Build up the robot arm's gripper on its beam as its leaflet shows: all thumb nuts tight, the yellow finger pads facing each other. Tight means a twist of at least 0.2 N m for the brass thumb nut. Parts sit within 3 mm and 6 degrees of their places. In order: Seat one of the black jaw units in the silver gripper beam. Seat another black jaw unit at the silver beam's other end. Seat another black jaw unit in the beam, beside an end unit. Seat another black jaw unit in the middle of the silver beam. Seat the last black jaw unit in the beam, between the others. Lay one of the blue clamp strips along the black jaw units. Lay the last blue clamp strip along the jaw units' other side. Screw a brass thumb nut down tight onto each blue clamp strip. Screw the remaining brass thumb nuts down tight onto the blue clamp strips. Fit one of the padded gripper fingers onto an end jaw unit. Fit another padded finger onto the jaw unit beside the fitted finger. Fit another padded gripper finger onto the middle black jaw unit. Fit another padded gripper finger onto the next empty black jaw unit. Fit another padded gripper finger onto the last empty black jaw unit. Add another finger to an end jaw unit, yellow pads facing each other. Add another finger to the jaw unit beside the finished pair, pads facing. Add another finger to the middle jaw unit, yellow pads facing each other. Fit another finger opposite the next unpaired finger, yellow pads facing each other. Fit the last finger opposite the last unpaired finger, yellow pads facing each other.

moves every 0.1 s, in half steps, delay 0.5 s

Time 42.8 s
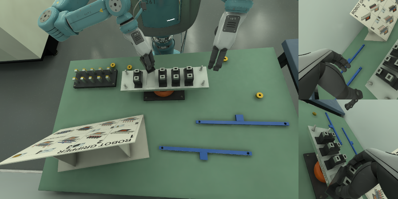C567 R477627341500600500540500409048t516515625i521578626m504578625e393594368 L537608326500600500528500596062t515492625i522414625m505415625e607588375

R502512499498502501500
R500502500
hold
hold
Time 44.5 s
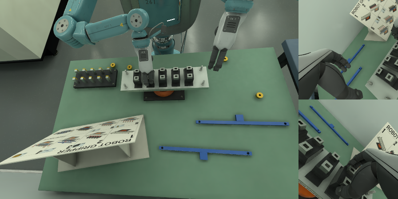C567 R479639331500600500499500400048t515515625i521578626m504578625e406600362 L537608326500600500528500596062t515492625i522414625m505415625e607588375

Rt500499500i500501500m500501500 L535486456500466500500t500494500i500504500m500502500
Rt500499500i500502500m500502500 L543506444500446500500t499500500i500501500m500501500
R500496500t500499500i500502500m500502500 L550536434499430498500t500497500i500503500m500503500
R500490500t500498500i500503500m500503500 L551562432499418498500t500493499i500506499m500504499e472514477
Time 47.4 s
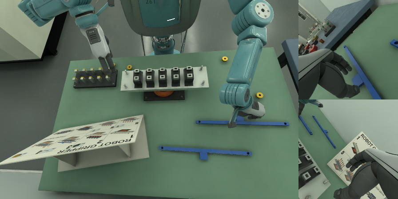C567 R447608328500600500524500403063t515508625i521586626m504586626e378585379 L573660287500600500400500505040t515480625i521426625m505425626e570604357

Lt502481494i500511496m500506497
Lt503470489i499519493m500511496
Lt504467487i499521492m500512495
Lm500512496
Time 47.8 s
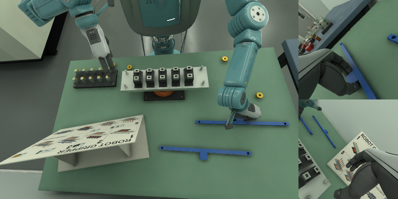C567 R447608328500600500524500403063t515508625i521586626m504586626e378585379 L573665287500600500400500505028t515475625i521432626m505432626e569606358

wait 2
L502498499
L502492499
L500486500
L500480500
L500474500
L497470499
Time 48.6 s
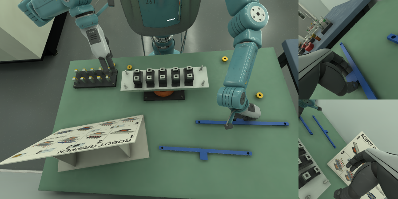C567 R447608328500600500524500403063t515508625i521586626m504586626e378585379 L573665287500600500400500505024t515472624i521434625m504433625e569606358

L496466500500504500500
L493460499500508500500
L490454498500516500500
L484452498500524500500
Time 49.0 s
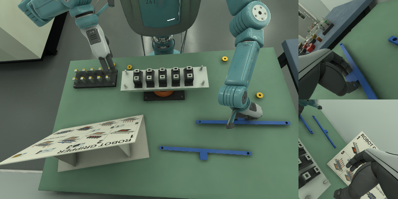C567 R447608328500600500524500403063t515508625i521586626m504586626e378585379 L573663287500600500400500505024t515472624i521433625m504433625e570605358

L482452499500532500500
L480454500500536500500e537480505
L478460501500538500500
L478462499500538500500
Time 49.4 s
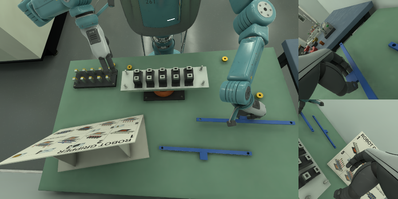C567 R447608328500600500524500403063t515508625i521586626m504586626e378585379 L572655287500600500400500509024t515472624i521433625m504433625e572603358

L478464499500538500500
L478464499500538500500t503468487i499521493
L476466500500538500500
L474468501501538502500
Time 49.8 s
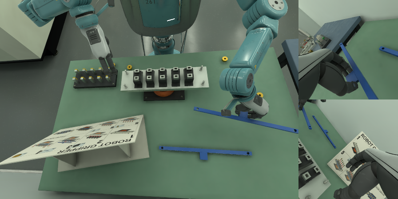C567 R447608328500600500524500403063t515508625i521586626m504586626e378585379 L568646286500600500405500532024t515472624i521433625m504433625e579600359

L471468504501538502500
L471468504500538500500
L469470503500538500500
L469472503500538500500e513484505
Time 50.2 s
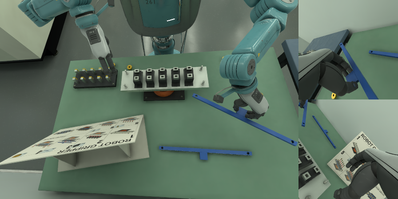C567 R447608328500600500524500403063t515508625i521586626m504586626e378585379 L563638286500600500418501557024t515472624i521433625m504433625e585597360

L467472506500538500500e513484505
L466474506500538500500e511490504
L464476507501538502500e511490504
L464476507501538502500
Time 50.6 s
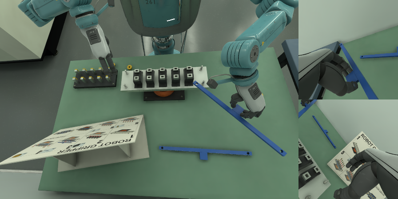C567 R447608328500600500524500403063t515508625i521586626m504586626e378585379 L557632287500600500437500577024t515472624i521433625m504433625e588595362

L463478510500538500500
L463480510500538500500
L461482511500538500500t502469487
L461482511501538502500
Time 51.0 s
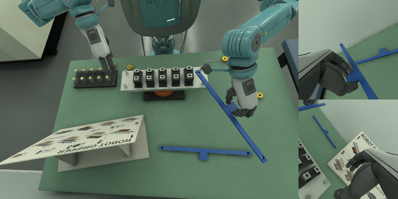C567 R447608328500600500524500403063t515508625i521586626m504586626e378585379 L550627288501600500460500592024t515472624i521433625m504433625e591592362

L460482513501538502500
L461484515500538500500
L461486515498538501500
L460488513499538503500
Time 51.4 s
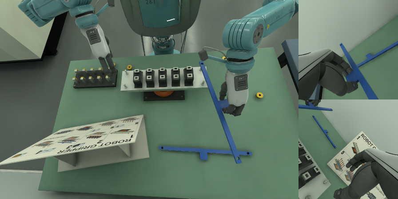C567 R447608328500600500524500403063t515508625i521586626m504586626e378585379 L542622290501600500487500599024t515472624i521433625m504433625e592591363

L459490516501538502500
L459492516500538500500
L460492518500538500500
L460492518500538500500e491494495
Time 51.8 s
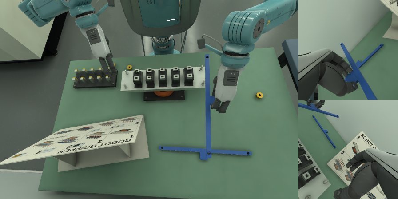C567 R447608328500600500524500403063t515508625i521586626m504586626e378585379 L534619292501600500515500599024t514472624i521433625m504433625e591590363

L461494520500538500500
L461496520500538500500
L461498520503538501500
L459500520503538501500
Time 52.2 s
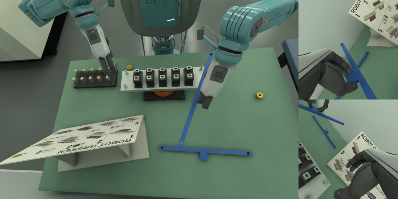C567 R447608328500600500524500403063t515508625i521586626m504586626e378585379 L526617296500600499542501591024t514472624i521433625m504433625e590590362

L461500520500538500500
L461502521500538500500
L461504521500538500500
L461508521501538502500
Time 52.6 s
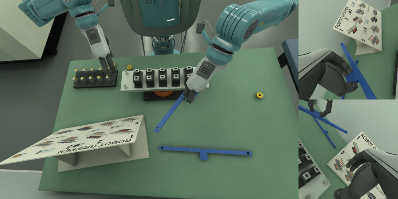C567 R447608328500600500524500403063t515508625i521586626m504586626e378585379 L517616300500600499565500576024t514472624i521433625m504433625e588590361

L463510521501538502500
L464512522500538500500
L464514522500538500500
L466518522500538500500
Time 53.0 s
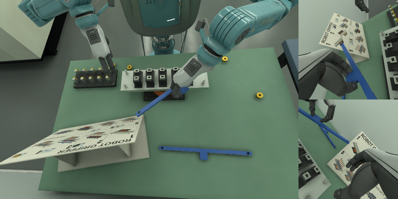C567 R447608328500600500524500403063t515508625i521586626m504586626e378585379 L509617304500600500583500555024t514472624i521433625m504433625e583591359

L466528522500536500500
L468536521500534500500
L473542518502526499500
L481544513500518500500e485516500
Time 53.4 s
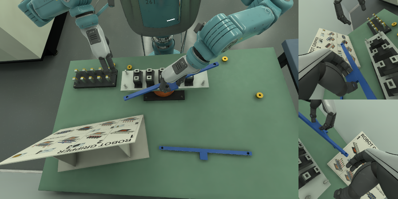C567 R447608328500600500524500403063t515508625i521586626m504586626e378585379 L501619308500600500595500530024t514472624i521433625m504433625e578593357

L489542509500510500500e494514501
L495532504500506500500
L498518501
hold
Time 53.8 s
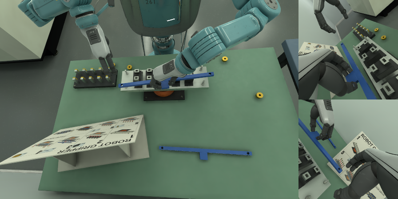C567 R447608328500600500524500403063t515508625i521586626m504586626e378585379 L494625313500600500600500505024t514472624i521433625m504433625e571596355

hold
hold
L501500502
L502502505
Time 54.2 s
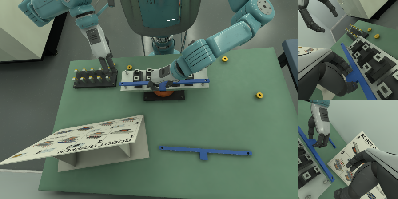C567 R447608328500600500524500403063t515508625i521586626m504586626e378585379 L492633314500600500600500498024t514472624i521433625m504433625e569599356

L502506510501498502500
L503506512
L501506508503498501500
L501504506503498501500
L500502504
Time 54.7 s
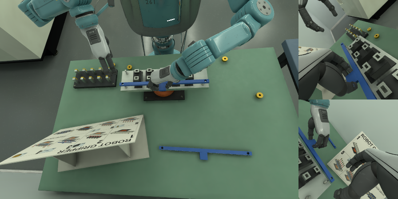C567 R447608328500600500524500403063t515508625i521586626m504586626e378585379 L492634314500600500600500498024t514472624i521433625m504433625e569600356

hold
hold
L500504500
L500508500
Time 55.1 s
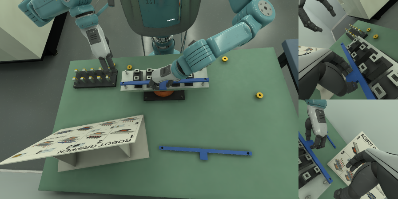C567 R447608328500600500524500403063t515508625i521586626m504586626e378585379 L492635316499600501600501499024t514472624i521433625m504433625e571601356

L500510500
L500510500
L500512500t504469488
L500510500
L500506500
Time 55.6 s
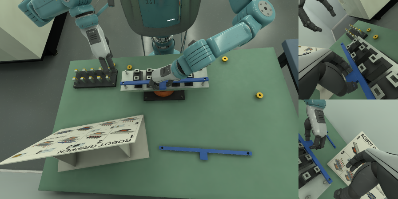C567 R447608328500600500524500403063t515508625i521586626m504586626e378585379 L492636317499600501600501500024t514472624i521433625m504433625e571602357

hold
hold
hold
L500506500
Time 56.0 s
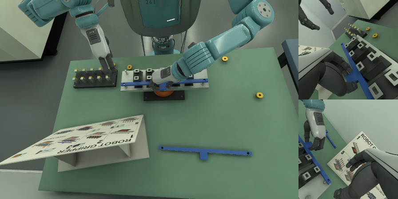C567 R447608328500600500524500403063t515508625i521586626m504586626e378585379 L492638317499600501600501500024t514472624i521434625m504433625e571603357

L500512500
L500516500
L500514500t503476492i500516495m500509497
L500512500t501492498i500506499m500503499
L500508500t500501500i500499500m500499500
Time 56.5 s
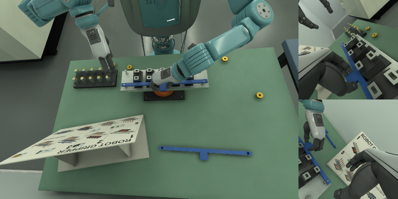C567 R447608328500600500524500403063t515508625i521586626m504586626e378585379 L492639317499600501600501500024t514472624i521434625m504433625e571604357

Lt500501500m500499500
Lt500501500i500498500m500498500
Lt500501500i500498500m500498500
Lt500506500i500495500m500495500
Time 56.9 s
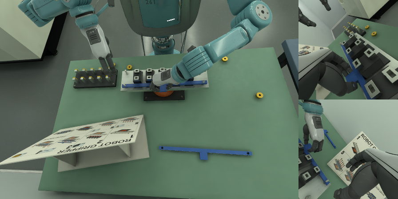C567 R447608328500600500524500403063t515508625i521586626m504586626e378585379 L492642317499600501600501500024t514472624i521433625m504433625e571605358

L500496500t501509500i500493500m500494500
L500490500t501506500i500495500
L500478500t501502500i500498500
L502468499
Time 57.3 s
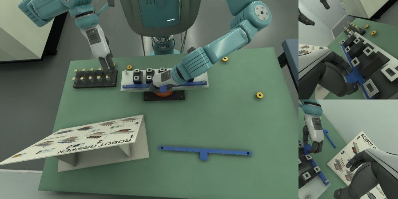C567 R447608328500600500524500403063t515508625i521586626m504586626e378585379 L492643317499600501600501500029t514475624i521431625m504431626e571606358

L516468497500492500500
L536476493500482500500
L558484488500460500500
L572488486500438500500
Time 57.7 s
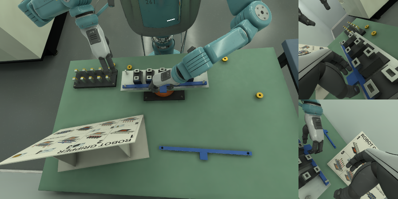C567 R447608328500600500524500403063t515508625i521586626m504586626e378585379 L492642317499600501600501500042t514482624i521425626m504425626e571605358

L582490483500422500500e588490536
L586494482500416500500e582486538
L586498482500412500500e566492536
L581504482500410500500e549500531
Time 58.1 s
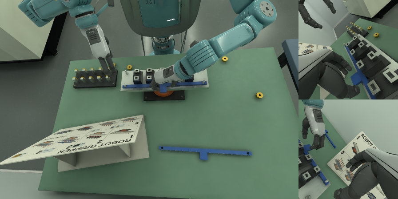C567 R447608328500600500524500403063t515508625i521586626m504586626e378585379 L496636316499600501600501505042t515482624i521425626m504424626e574603358

L572514479500410500500e529504520
L562522477500410500500
L556522478500414500500
L555520480500424500500
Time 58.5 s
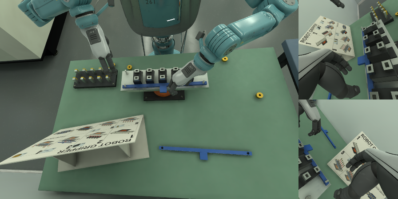C567 R447608328500600500524500403063t515508625i521586626m504586626e378585379 L512634313499600500584501554042t515482624i521425626m504424626e591601365

L549514483502444499500
L542510486502464499500
L525504493
L510502498
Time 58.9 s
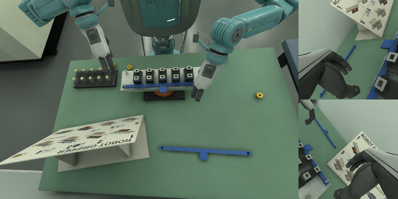C567 R447608328500600500524500403063t515508625i521586626m504586626e378586379 L528637308499600499535501594042t515482624i521425626m504424626e598602370

L502500499500500500500
hold
hold
B504499495
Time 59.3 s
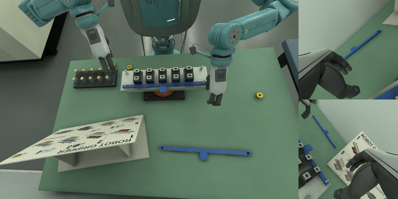C567 R447608328500600500524500403063t515508625i521586626m504586626e378586379 L537639305499600499495501600042t515482624i521425626m504424626e598604370

B514495482
B527490464
B538486449
B544484440
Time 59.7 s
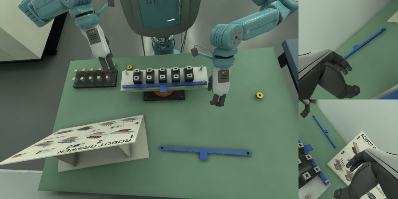C567 R447608328500600500524500403063t515508625i521586626m504586626e378586379 L540640304499600499491501600042t515482624i521425626m504424626e598604370

B544483441
B539485449
B528490462
B514495480
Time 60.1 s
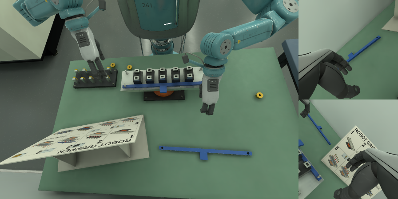C567 R435608325499600500516500401063t515508625i521586626m504586626e372586380 L526640294499600499498501600042t515482624i521425626m504424626e592604359

L504498505
hold
hold
hold
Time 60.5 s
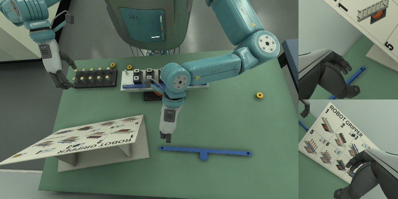C567 R407609318500600500500500400063t515508625i521586626m504586626e354586383 L491640272499600500515500599042t515482624i521425626m504424626e566604325

hold
hold
L509484496500490500500
L520470491500474500500
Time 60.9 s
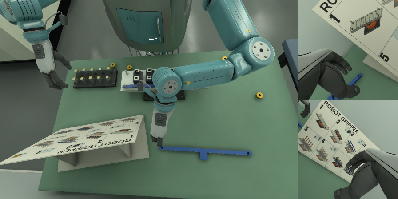C567 R404608318500600500498500400063t515508625i521586626m504586626e350586385 L487640271499600500517501599042t515482624i521425626m504424626e561604319

L537474479500452500500
L552490468500434500500
L565510458502420499500
L572526455501414497500
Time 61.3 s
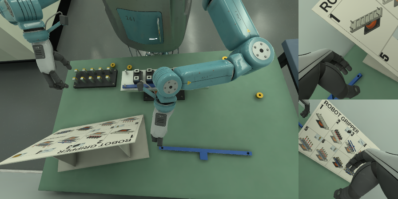C567 R404608318500600500498500400063t515508625i521586626m504586626e350586385 L488640271499600500516501599042t515482624i521425626m504424626e561604320

L576538454499410498500e468508492
L576544454499410498500e466508493
L576548455499410498500e457510493
L575552458500412500500e450512491
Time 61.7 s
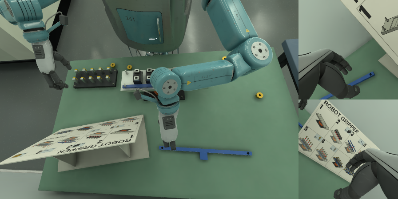C567 R404608318500600500498500400063t515508625i521586626m504586626e350586385 L496636266499600499479500598042t515482624i521425626m504424626e559603318

L571550462500418500500e446506491
L564548467500430500500
L552540475499450498500
L540532482499470498500
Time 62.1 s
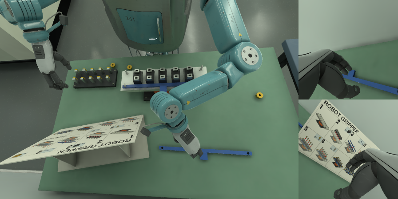C567 R404608318500600500498500400063t515508625i521586626m504586626e350586385 L512644257499600500424500566042t515482624i521425626m504424626e553604317

L521518488
L509508496
hold
L500500500500500500500
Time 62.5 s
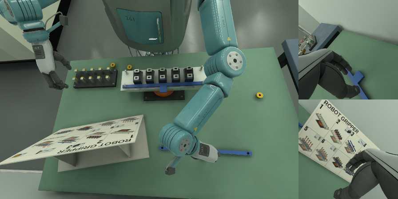C567 R404608318499600500498500400063t515508625i521586626m504586626e350585385 L526654249499600500401499516042t515482624i521425626m504424626e542606315

hold
hold
R485488505 L499520498
R465478511 L499538498t500497500i500503500m500503500
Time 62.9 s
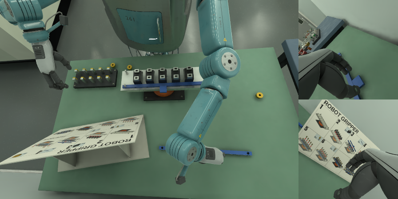C567 R404608318500600500498500400063t515508625i521586626m504586626e350585385 L530657248500600500400500507042t515482624i521425626m504424626e538605315

R438486518 L500544500t500494500i500506500m500506500
R421504524 L502536499
R425514522 L500522500t500495500i500506500m500506500
R441514515 Lt500496500i500506500m500506500
